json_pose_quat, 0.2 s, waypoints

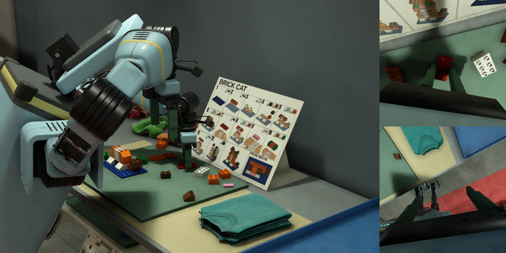R 317 -294 1139, 0 0 -100, 0 -100 0, 110. L 572 199 826, 0 0 -100, -21 -98 0, 31. Base. Camera -165 -1648 1613, 36 88 -31, 92 -38 -1
{"right": {"position": [0.317, -0.294, 1.139], "rotation": [0.000, -1.000, 0.000, 0.000], "gripper": 0.110}, "left": {"position": [0.572, 0.199, 0.826], "rotation": [0.000, -0.994, 0.107, 0.000], "gripper": 0.031}, "base": [0.000, 0.000, 0.000]}

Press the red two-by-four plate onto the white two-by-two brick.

{"left": {"position": [0.571, 0.201, 0.839], "rotation": [0.001, -0.994, 0.108, -0.002], "gripper": 0.021}, "base": [-0.001, 0.000, 0.000]}
